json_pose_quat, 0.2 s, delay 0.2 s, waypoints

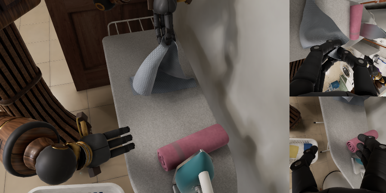R 645 -127 1072, -1 64 -77, 72 54 44, 98, tips 0 -60 145, 23 55 146, 0 55 146, -23 55 146. L 610 249 1159, 35 -36 -87, 60 -63 50, 0, tips 0 7 145, 23 0 145, 0 -9 148, -23 2 145. Camera 885 -338 1719, -31 50 -81, 85 53 0
{"right": {"position": [0.645, -0.127, 1.072], "rotation": [0.137, -0.365, -0.866, -0.312], "gripper": 0.098, "thumb": [0.000, -0.060, 0.145], "index": [0.023, 0.055, 0.146], "middle": [0.000, 0.055, 0.146], "ring": [-0.023, 0.055, 0.146]}, "left": {"position": [0.610, 0.249, 1.159], "rotation": [0.239, 0.897, 0.359, 0.097], "gripper": 0.000, "thumb": [0.000, 0.007, 0.145], "index": [0.023, 0.000, 0.145], "middle": [0.000, -0.009, 0.148], "ring": [-0.023, 0.002, 0.145]}}

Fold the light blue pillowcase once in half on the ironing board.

{"right": {"position": [0.613, -0.098, 1.087], "rotation": [0.267, -0.466, -0.752, -0.381], "gripper": 0.083, "thumb": [0.000, -0.052, 0.145], "index": [0.023, 0.047, 0.146], "middle": [0.000, 0.047, 0.146], "ring": [-0.023, 0.047, 0.146]}, "left": {"position": [0.591, 0.181, 1.235], "rotation": [0.336, 0.866, 0.345, 0.134], "thumb": [0.000, 0.000, 0.142], "index": [0.023, 0.001, 0.144], "middle": [0.000, 0.000, 0.145], "ring": [-0.023, 0.003, 0.144]}}
